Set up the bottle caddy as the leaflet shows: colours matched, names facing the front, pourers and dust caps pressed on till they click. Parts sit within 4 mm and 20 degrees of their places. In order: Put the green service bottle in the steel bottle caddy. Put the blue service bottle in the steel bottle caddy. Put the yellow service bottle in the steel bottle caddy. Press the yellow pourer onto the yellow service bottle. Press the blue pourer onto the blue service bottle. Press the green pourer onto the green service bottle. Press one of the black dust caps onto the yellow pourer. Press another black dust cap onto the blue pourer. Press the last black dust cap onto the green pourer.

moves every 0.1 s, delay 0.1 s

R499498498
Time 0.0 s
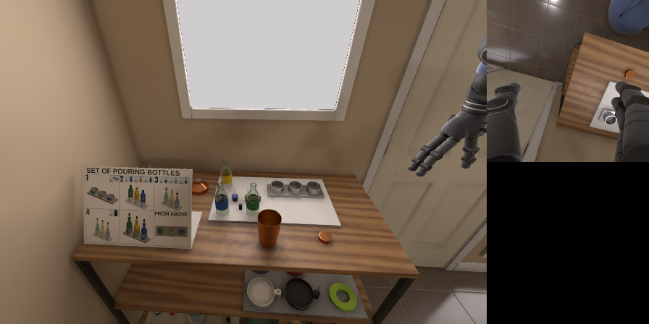C533 R662595394500600501401500485152t500408677i515590678m485590678e667484285 E491532

B502503504
B508511516
B516522531
B522533544
B527542555
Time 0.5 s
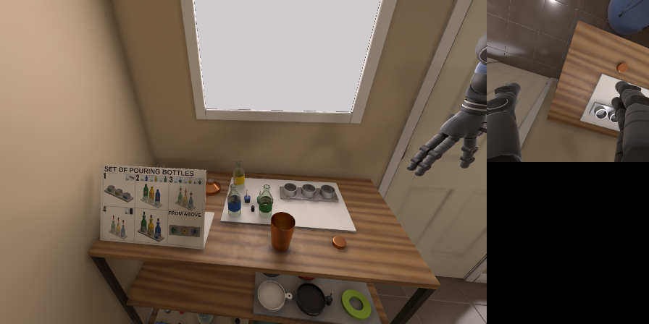C532 R661595395499600501401499485152t500408677i515590678m485590678e668484283 E491532

B531548564
B534552570
B533552570
B531550566
B529544559
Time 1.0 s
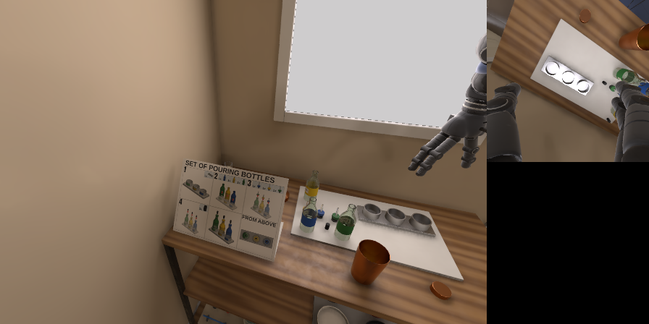C533 R662595394500600500401500485152t500408677i515590678m485590678e672483278 E491532

B524535548
B517525534
B509513519
hold
hold
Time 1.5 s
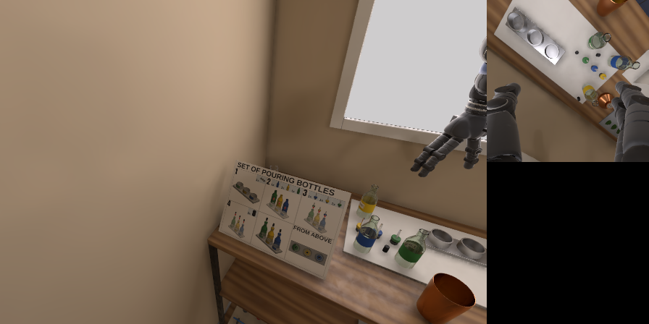C533 R664595393501600500401501485152t500408677i515590678m485590678e670484283 E491532

R499499499
hold
hold
hold
hold
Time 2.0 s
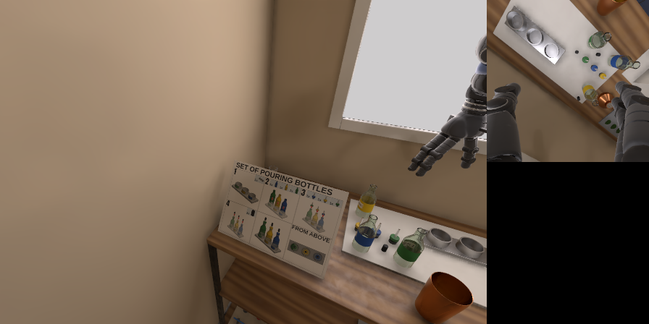C533 R662595394500600500401500485152t500408677i515590678m485590678e667484285 E491532

hold
hold
hold
E490501
E466503
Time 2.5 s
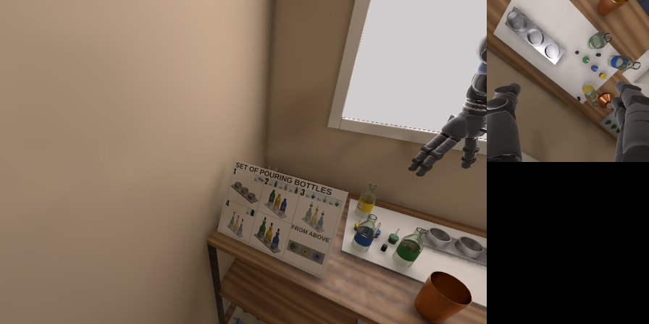C533 R662595395500600501401500485152t500408677i515590678m485590678e667484286 E491532

E433505
E400508
E378510
E371510
E381509
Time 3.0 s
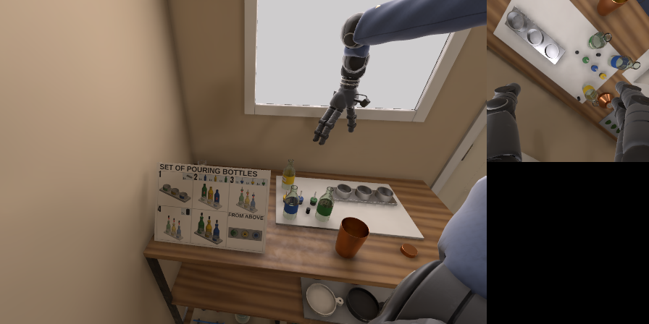C535 R577594446500600501417500445152t500408677i515590678m485590678e628483350 E466534

E406507
E442505
hold
hold
hold
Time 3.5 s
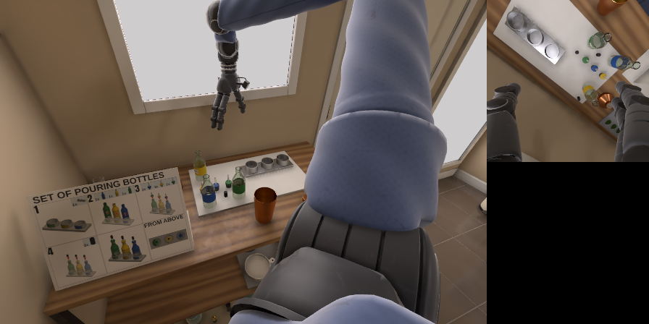C537 R487594458499600500445500417152t500408677i515590678m485590678e571482389 E443536

hold
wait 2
R502502494500495500500t500504500i500496500m500496500
R503506489500490499500t500512500i500488500m500488500
R504509484500486499500
R504511481500483500500t500510499i500489499m500489499
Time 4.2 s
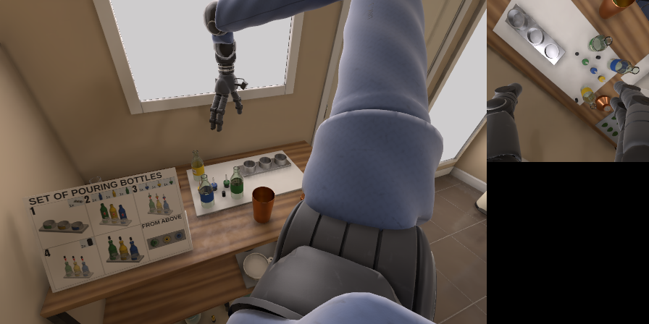C537 R486595457500600500451500413150t500413677i515585679m485585679e571482389 E443536

R505514478500480501500t500508499i500490499m500490499
R507515477500478500500t500507500i500489500m500489500
R507517474499475500500t500506500i500488500m500488500
R506518473499474500500t500506500i500487500m500487500
R507519473500473500500t500507500i500488500m500488500
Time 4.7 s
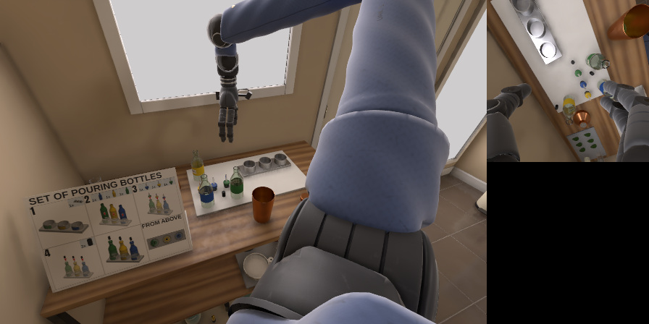C537 R489604446500600500488500401118t500427677i515567678m485567678e577484388 E443536

R507519472500473500500t500508500i500488500m500488500
R507518473499474500500t500509500i500488500m500488500
R507517475499476501500t500509500i500488500m500488500
R506516477500478501500t500509500i500488500m500488500
R505514478500479500500t500510500i500488500m500488500
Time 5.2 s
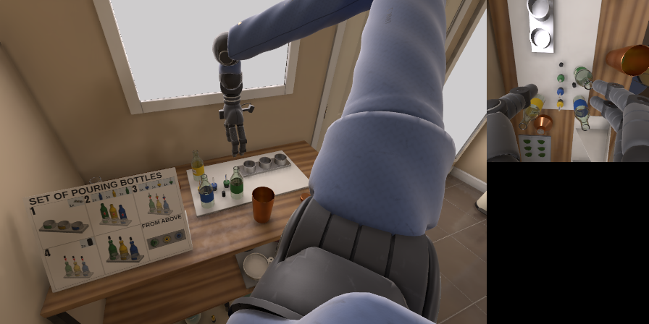C537 R493615432500600500536500407088t500439677i515549678m485549678e583485386 E443536

R505512480500481500500t500510500i500488500m500488500
R504510482499484500500t500511500i500495500m500495500
R504508486499487500500t500512500i500495500m500495500
R503506489500490500500t500512500i500498500m500498500
R502505491500492500500t500502500i500497500m500497500
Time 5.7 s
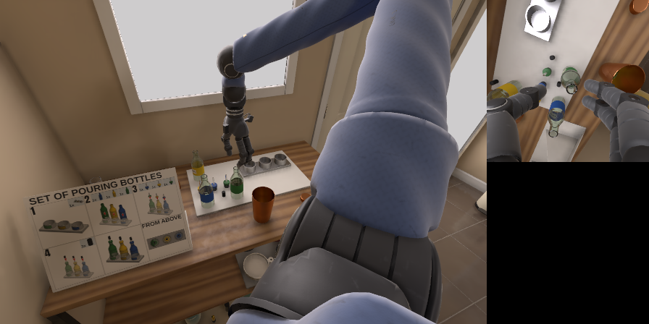C537 R495622423500600500565500424060t500454677i515536678m485536678e585486385 E443536

R502504492500494500500t500510498i500491498m500491498
R502502494500495500500t500502500i500499500m500499500
R502500495500497500500t500512498i500493499m500493499
R501499496500498500500t500501501i500504501m500504501
hold
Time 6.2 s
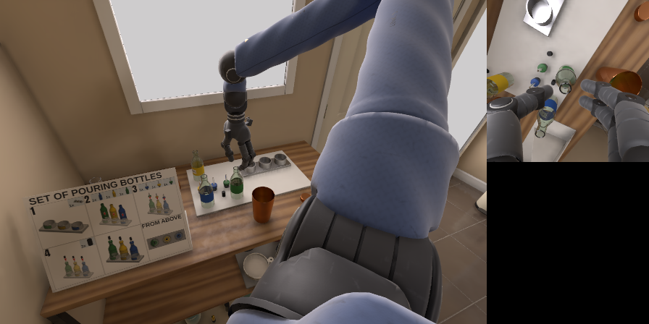C537 R496624420500600500573500431044t500464676i515530677m485530677e586486385 E443536

hold
hold
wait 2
R500498498
R499497497
hold
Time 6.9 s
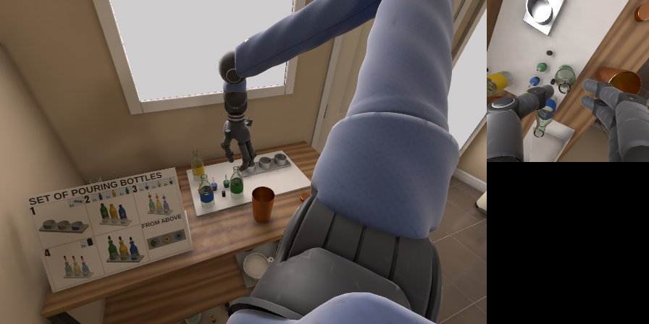C537 R496624420500600500573500432046t500465677i515533678m485533678e586486385 E443536

hold
hold
R498509501t500505500i500495500m500495500
R495518503
R496522502t500505500i500495500m500495500
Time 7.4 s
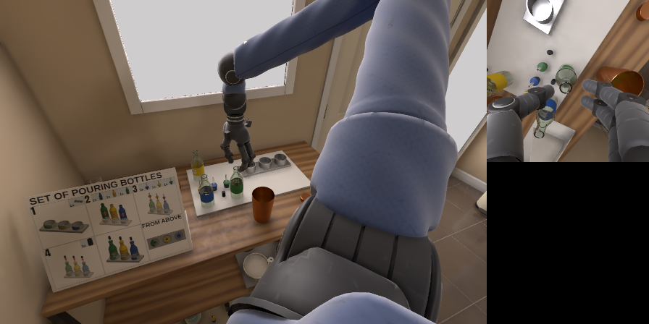C536 R495627420500600500573500432042t500467677i515532678m485532678e585487386 E443536

R499519500t500505500i500495500m500495500
R500512498t500505500i500495500m500495500
R501506497t500505500i500495500m500495500
R500501498t500505500i500495500m500495500
Rt500505500i500495500m500495500
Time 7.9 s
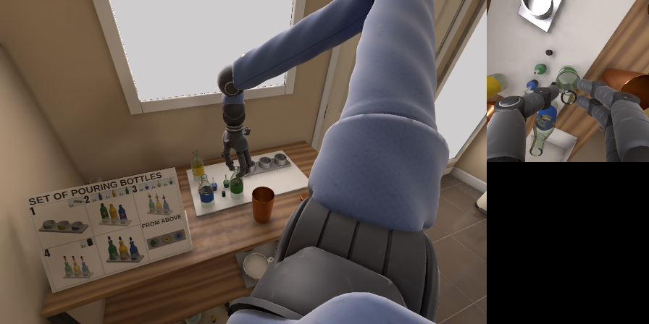C537 R494635421500600500573500432027t500475677i515524678m485524678e583493390 E443536

Rt500505500i500495500m500495500
Rt500505500i500495500m500495500
Rt500505500i500495500m500495500
Rt500500499i500495500m500499500
Rt500502499i500499499m500499499
Rt500506498i500497499m500496499
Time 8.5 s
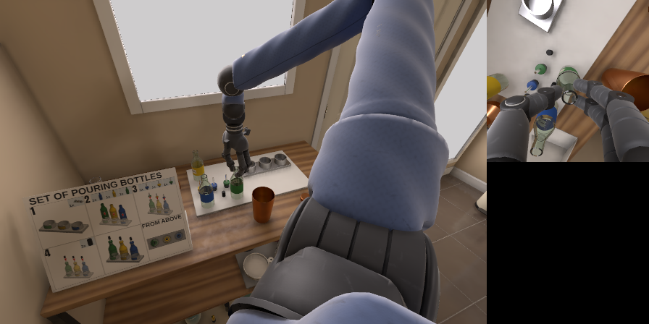C537 R494635421500600500573500432016t500479677i515517679m485519678e583493391 E443536

R500495498t500510497i500496498m500494498
R500490498t500508497
R500482498i500495498
R502477500m500493498
R509476508500499500500t500507497i500494498m500493497e505488490
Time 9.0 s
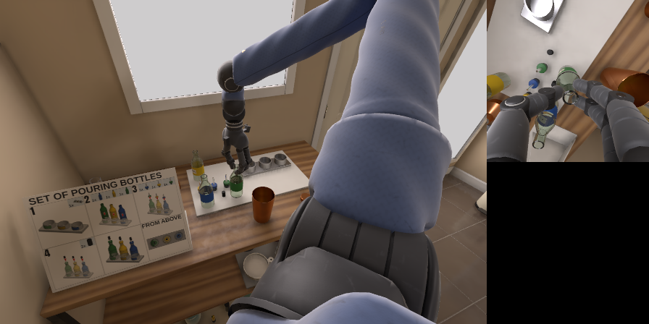C537 R494630421500600500573500432014t500482676i515517678m485519678e584491389 E443536

R518478517500498500500t500508497m500492497e509489488
R526480526500497500500t500509497i500493498e512491488
R532482532500496500500i500494498e511492489
R536485535500495500500e509493490
R538487537500494500500m500492497e506494492
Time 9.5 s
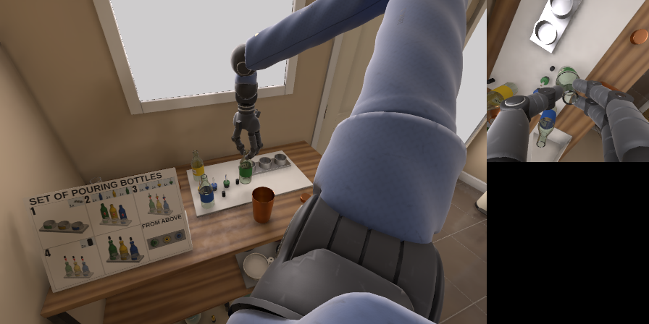C537 R506621434500600500577500436014t500482676i515517678m485518678e589485382 E443536

R539488538500493500500
R539490538501493499500
R539493538501494499500
R539494538501494500500
R539496538501494500500
